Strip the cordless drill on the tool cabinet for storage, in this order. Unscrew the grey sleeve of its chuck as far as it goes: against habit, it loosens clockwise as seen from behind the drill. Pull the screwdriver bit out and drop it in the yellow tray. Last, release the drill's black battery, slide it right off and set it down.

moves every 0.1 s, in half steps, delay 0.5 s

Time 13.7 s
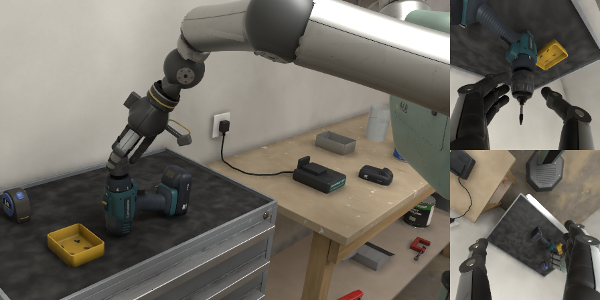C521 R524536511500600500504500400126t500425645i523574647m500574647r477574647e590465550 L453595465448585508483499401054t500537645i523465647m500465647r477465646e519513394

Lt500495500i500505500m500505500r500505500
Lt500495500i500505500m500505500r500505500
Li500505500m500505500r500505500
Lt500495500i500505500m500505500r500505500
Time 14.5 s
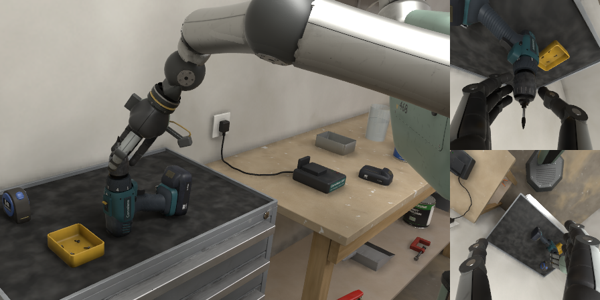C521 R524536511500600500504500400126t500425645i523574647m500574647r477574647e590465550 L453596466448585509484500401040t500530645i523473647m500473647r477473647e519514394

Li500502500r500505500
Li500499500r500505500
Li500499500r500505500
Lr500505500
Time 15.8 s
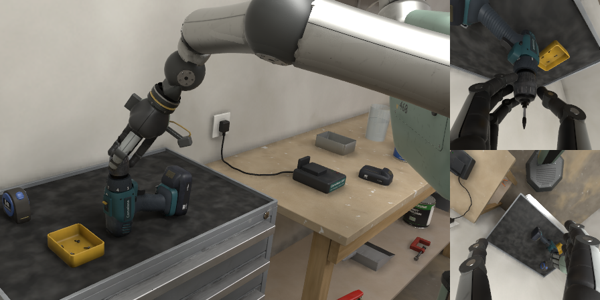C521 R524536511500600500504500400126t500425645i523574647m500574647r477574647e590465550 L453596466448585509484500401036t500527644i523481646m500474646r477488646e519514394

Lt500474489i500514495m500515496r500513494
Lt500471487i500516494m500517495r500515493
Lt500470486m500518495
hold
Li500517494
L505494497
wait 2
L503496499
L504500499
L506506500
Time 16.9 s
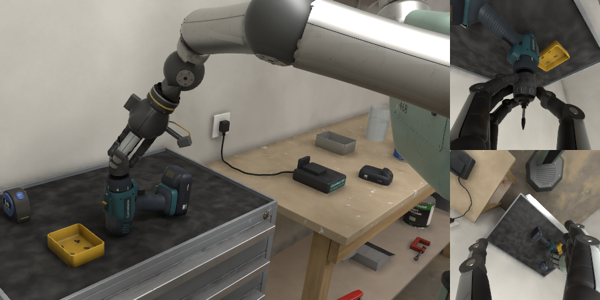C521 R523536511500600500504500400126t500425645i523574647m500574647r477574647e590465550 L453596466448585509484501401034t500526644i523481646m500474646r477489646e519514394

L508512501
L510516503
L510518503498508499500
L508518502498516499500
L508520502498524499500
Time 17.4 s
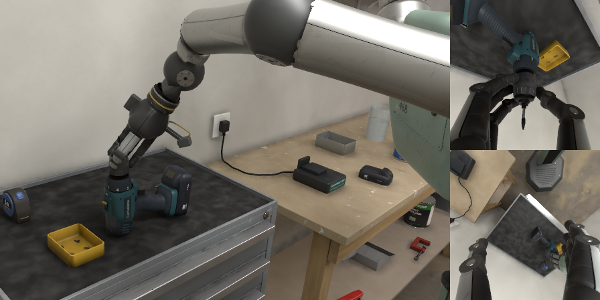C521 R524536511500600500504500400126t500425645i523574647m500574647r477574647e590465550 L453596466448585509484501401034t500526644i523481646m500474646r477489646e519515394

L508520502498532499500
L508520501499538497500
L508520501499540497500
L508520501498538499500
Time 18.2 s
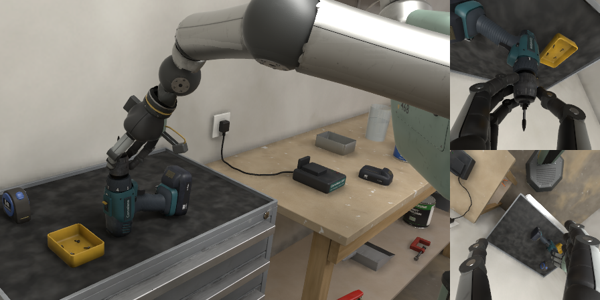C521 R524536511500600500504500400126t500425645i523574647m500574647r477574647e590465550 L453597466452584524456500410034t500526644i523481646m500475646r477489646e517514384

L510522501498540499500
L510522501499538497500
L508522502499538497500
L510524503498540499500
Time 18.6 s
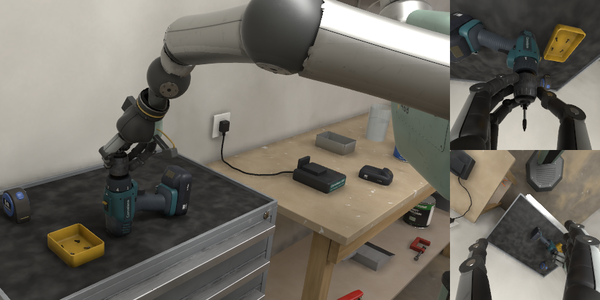C521 R524536511500600500504500400126t500425645i523574647m500574647r477574647e590465550 L453597466461585536431500427034t500527644i523482646m500475646r477490645e517514378

L510524503498538499500
L510524503499538497500
L510524503497538497500
L511526506498538499500
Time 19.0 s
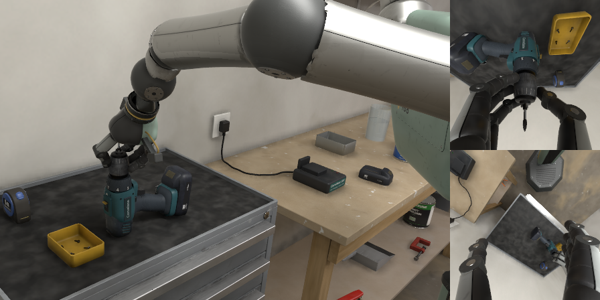C521 R524536511500600500504500400126t500425645i523574647m500574647r477574647e590465550 L453597466471585544416500445034t500527644i523482645m500475646r477490645e517514375

L511526506498538499500
L511526504499538497500
L511524506499538497500
L511526506497538497500
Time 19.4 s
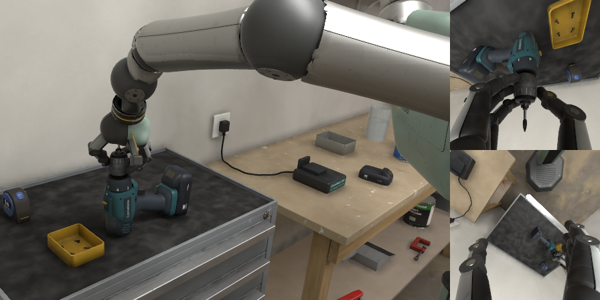C521 R524536511500600500504500400126t500425645i523574647m500574647r477574647e590465550 L453597466484585550405499470034t500527643i523482645m500475646r477490645e517515377

L511526506496536499500
L513524506498532499500
L513524506499526497500
hold
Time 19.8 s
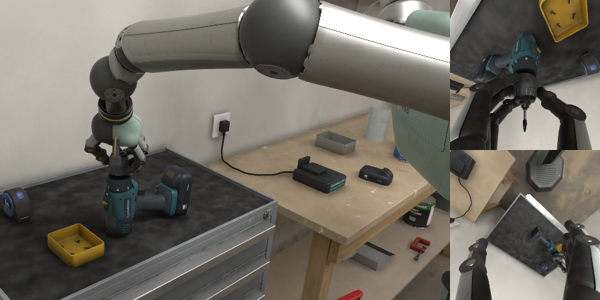C521 R524536511500600500504500400126t500425645i523574647m500574647r477574647e590465550 L453597466497585553400499497034t500527643i523482645m500475646r477490645e517516382

hold
hold
L513526506501510498500
L513526506501518498500
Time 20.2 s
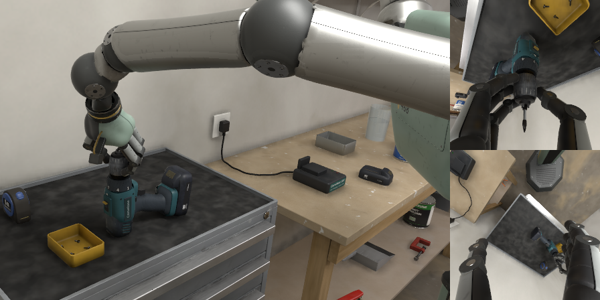C521 R524536511500600500504500400126t500425645i523574647m500574647r477574647e590465550 L452597466509586551402499519034t500526643i523481646m500475646r477491645e518518391

L513526506499520497500
L513526506499520497500
L513524506
hold
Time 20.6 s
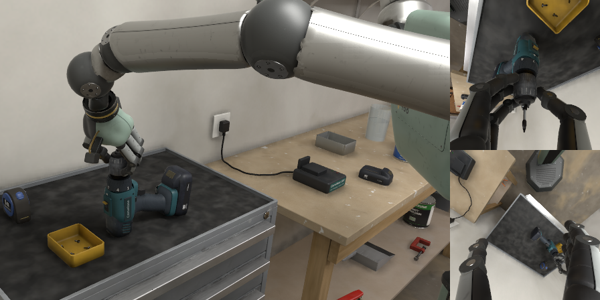C521 R524536511500600500504500400126t500425645i523574647m500574647r477574647e590465550 L452597466511585551403499523034t500526643i523481646m500475646r477491645e518519393

hold
L512514502t500477492i500512496m500512497r500510496
L506506500t500492498i500504499m500504499r500503499
L504502499t500501500i500499500m500501500r500500499
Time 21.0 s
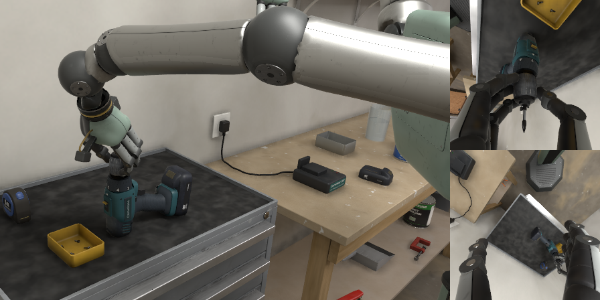C521 R524536511500600500504500400126t500425645i523574647m500574647r477574647e590465550 L452597466517586549406499534034t500526643i523481646m500475646r477491645e519522399

L505498497m500500499r500500499
L506496496t500501500i500499500m500499500r500500499
L506494496i500498500r500499500
L506486494t500502500i500496500m500497500r500497500
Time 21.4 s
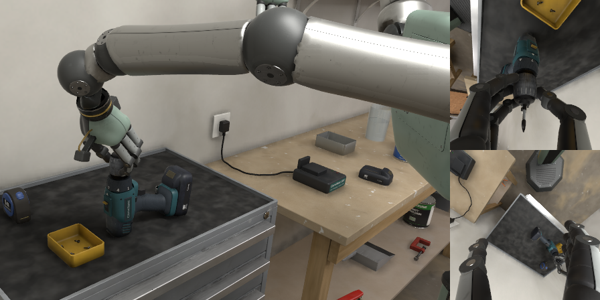C521 R524536511500600500504500400126t500425645i523574647m500574647r477574647e590465550 L452597466517586549406500534035t500526643i523481646m500474646r477490645e519522399

L504478493t500506500i500490500m500494500r500491500
L504470495t500509501i500489501r500485501
L506466496t500506501i500492500m500497500r500484501
L504464495t500502501i500497500m500500501r500488501
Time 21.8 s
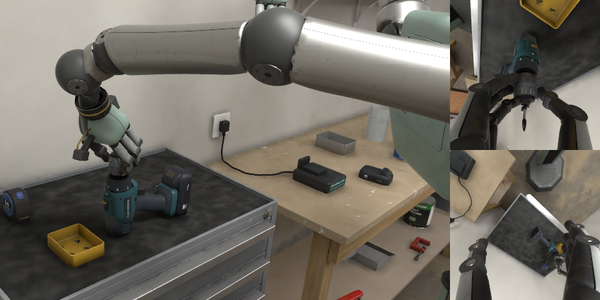C521 R523536511500600500504500400126t500425645i523574647m500574647r477574647e590465550 L452597466518586548406500535039t500529643i523480646m500473646r477488645e519522399

L504466493t500499501
L504470493t500498500m500501500
L504476495t500497500
L503486497t500498500i500500501
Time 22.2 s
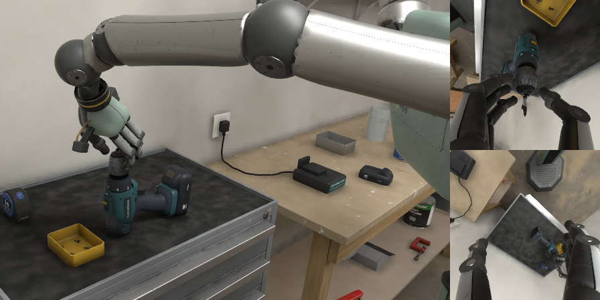C521 R524536511500600500504500400126t500425645i523574647m500574647r477574647e590465550 L452590465518586549406500534051t500536644i523469646m500468646r477473646e519518398

hold
L505498497
hold
hold
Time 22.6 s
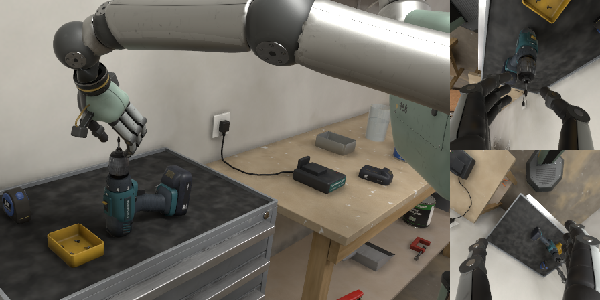C521 R524536511500600500504500400126t500425645i523574647m500574647r477574647e590465550 L452584465518586549406500534048t500535645i523469646m500469647r477469646e520514398

hold
L506500496
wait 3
L505508497500494500500
L507518498500486500500
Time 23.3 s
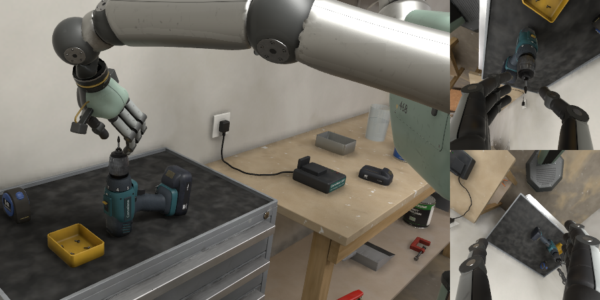C521 R524536511500600500504500400126t500425645i523574647m500574647r477574647e590465550 L452584465518586549406500534047t500533645i523469647m500469646r477469646e520514398

L507526498502478501500
L505530497502474501500
L505532497502474501500
L506532500502474501500
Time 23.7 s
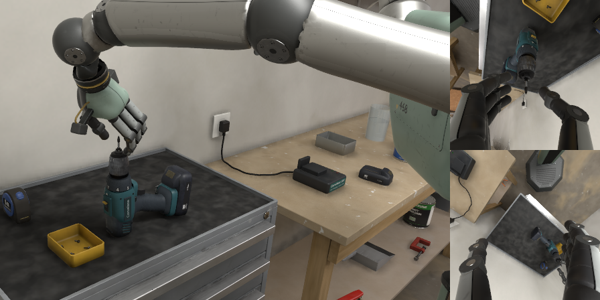C521 R524536511500600500504500400126t500425645i523574647m500574647r477574647e590465550 L452585465517586549406500533047t500533645i523469647m500469646r477469646e519514397

L506526500500478500500
L504516499500484500500
hold
hold
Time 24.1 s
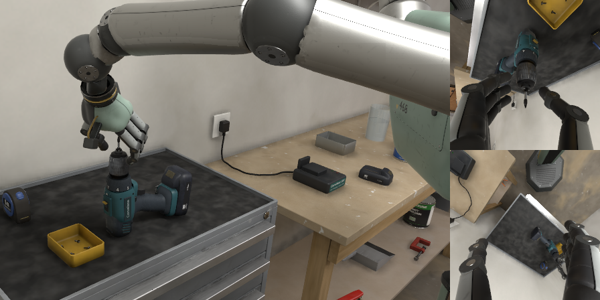C521 R524536511500600500504500400126t500425645i523574647m500574647r477574647e590465550 L452591465508585552401500515047t500533645i523469647m500469646r477469646e518514388

hold
L503498497
hold
hold
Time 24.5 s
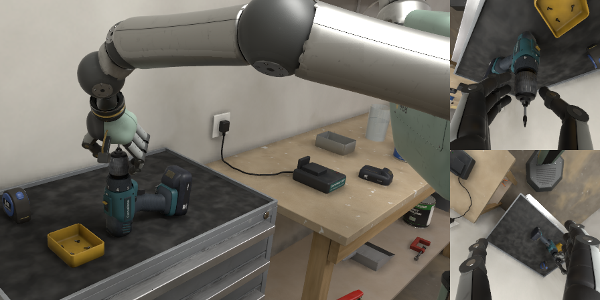C521 R524536511500600500504500400126t500425645i523574647m500574647r477574647e590465550 L453596466501585553400500503047t500533645i523469647m500469646r477469646e517516384

hold
L503498499
L503498499500498500500
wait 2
Lt500497500i500504499m500503500r500503500
Lt500495500i500506499m500505500r500505500
Li500505500
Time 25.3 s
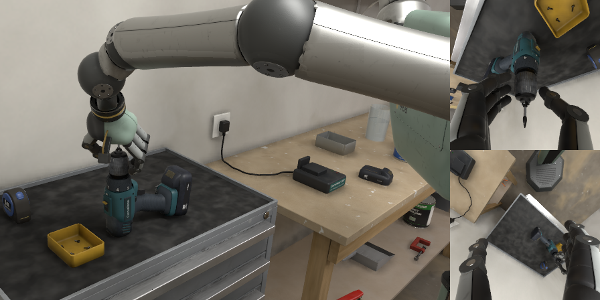C521 R524536511500600500504500400126t500425645i523574647m500574647r477574647e590465550 L452596466501585553400500503047t500533645i523469647m500469646r477469646e517516384

Lt500495500i500504500m500504500r500505500
Lt500495500i500504500m500504500r500505500
Lt500501500i500505500m500504500
Lt500501500i500505500m500499500r500505500
Li500504500m500499500r500504500
Li500505500r500504500
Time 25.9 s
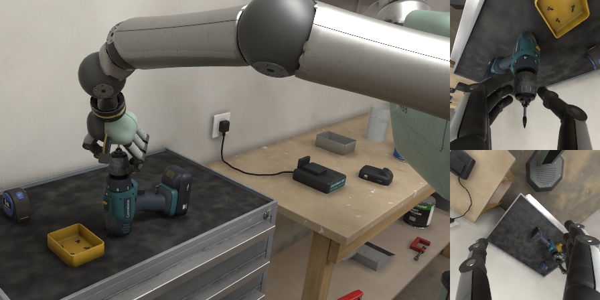C521 R524536511500600500504500400126t500425645i523574647m500574647r477574647e590465550 L452596466501585553400500502039t500530645i523474646m500473646r477473646e517516384

Li500505500r500504500
Li500505500r500504500
Li500499500r500504500
Li500499500r500505500
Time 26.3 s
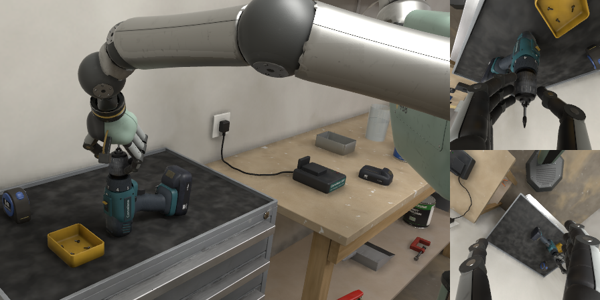C521 R524536511500600500504500400126t500425645i523574647m500574647r477574647e590465550 L452596466501585553400500502038t500529645i523479646m500474647r477478646e517516384

hold
Lr500505500
Lr500505500
Lr500505500
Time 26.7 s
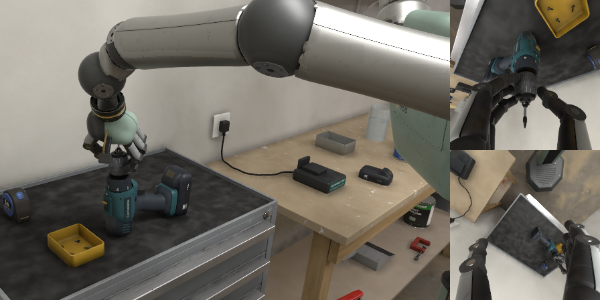C521 R524536511500600500504500400126t500425645i523574647m500574647r477574647e590465550 L452596466501585553400500502039t500530645i523482647m500473647r477484646e517516384

Lr500506500
Lr500506500
Li500501500r500502499
Lt500487497i500507498m500507499r500507497
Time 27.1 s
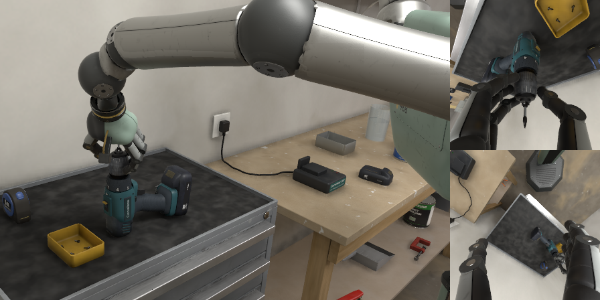C521 R524536511500600500504500400126t500425645i523574647m500574647r477574647e590465550 L452596466501585553400500502039t500530645i523481647m500473647r477488647e517516384

Lt500475491i500513495m500513496r500513493
Lt500467486i500518493m500518495r500518491
Lt500474489i500516494m500514496r500514493
Lt500478492m500512497r500512495
L501498498502500501500r500511495
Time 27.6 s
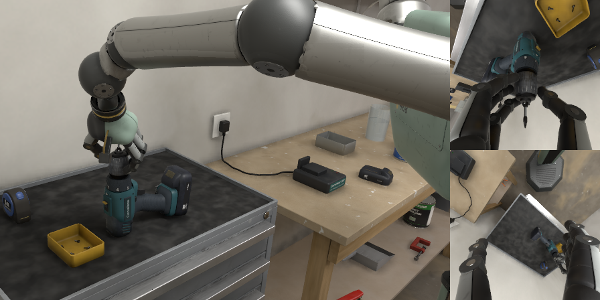C521 R524536511500600500504500400126t500425645i523574647m500574647r477574647e590465550 L452596466501585553400500502039t500530645i523482647m500473647r477491648e517516384

hold
hold
L503500497
L504506499
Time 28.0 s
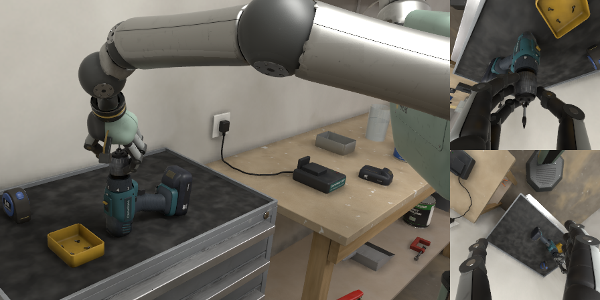C521 R524536511500600500504500400126t500425645i523574647m500574647r477574647e590465550 L453596466502585552400500502033t500526644i523482647m500475646r477493646e517516384

L506512502t500476491i500517494m500514496r500512495
L506516502t500473489i500518493m500515495r500513494
L506518502502502501500t500470487i500520493m500517495r500515493
L508520502500508500500t500469486i500521492m500517495
L507522504500512500500
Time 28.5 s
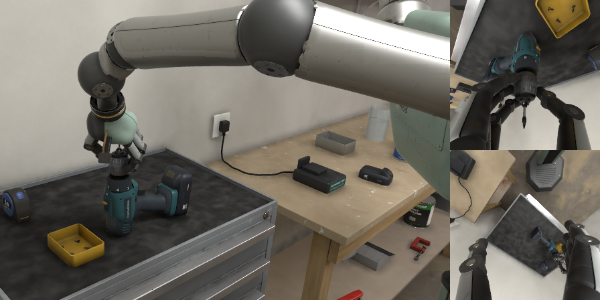C521 R524536511500600500504500400126t500425645i523574647m500574647r477574647e590465550 L453596466502585552400500503033t500526644i523482647m500475646r477493646e517516384

L507522504500512500500t500468486i500519493r500516492
L508522502500514500500
L508522502500514500500
L508522502503510499500
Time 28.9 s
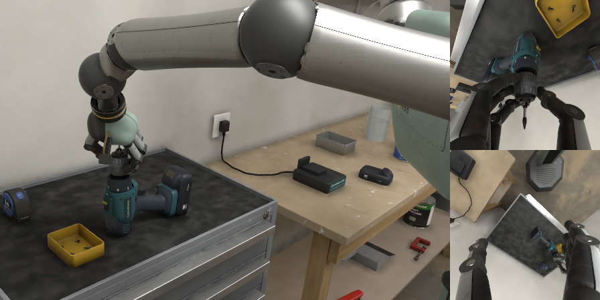C521 R524536511500600500504500400126t500425645i523574647m500574647r477574647e590465550 L453596466502585553400500504033t500526644i523482646m500476646r477494646e517516385

L508520502503506499500
hold
hold
hold
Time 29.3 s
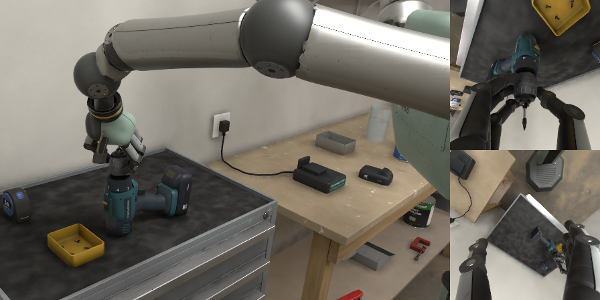C521 R524536511500600500504500400126t500425645i523574647m500574647r477574647e590465550 L453597466506585552401499513033t500526644i523481646m500476646r477495646e517517389

L506512500t500483495i500510497m500509498r500507497
L506504500t500499500i500501500m500501500r500501500
L504500499t500501500i500499500m500499500r500499500
L505496497
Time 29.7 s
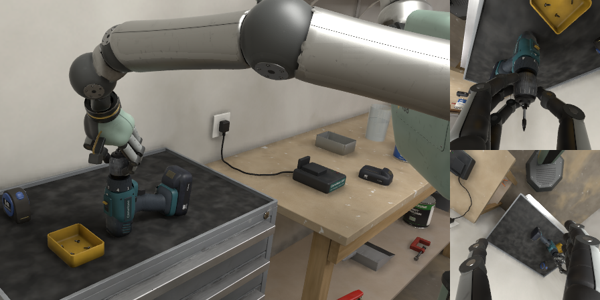C521 R524536511500600500504500400126t500425645i523574647m500574647r477574647e590465550 L453597466508585552401500515033t500526644i523481646m500476646r477496645e517518390

Lt500500499i500499500m500499500r500499500
L506492496i500499500m500499500r500499500
L504486495t500504500i500495500m500495500r500495500
L504478495t500510500i500488499m500492500r500485499
L504472495t500510501i500489500r500482499
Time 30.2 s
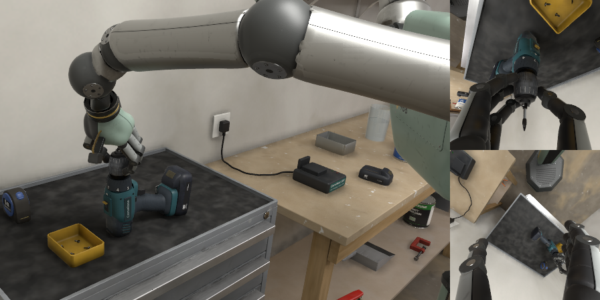C521 R523537511500600500504500400126t500425645i523574647m500574647r477574647e590465550 L452597466509585552401500516037t500528644i523479647m500474646r477494646e517517390

L504468495t500505501i500494500m500497500r500480500
L504464495t500501501r500486501
L504464493t500498500m500501500
L504470493t500497500m500502500
